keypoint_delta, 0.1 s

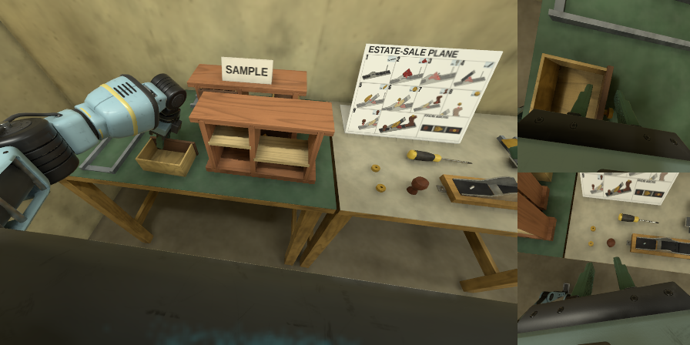R 449 237 229, 0 87 49, 98 -10 18, 36. L -330 489 514, -42 91 6, 18 2 98, 40. Base. Head 8 53. Camera 541, 0 80 61, 100 0 0

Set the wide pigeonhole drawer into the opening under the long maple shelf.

R500500500 L498508500499499499499499499
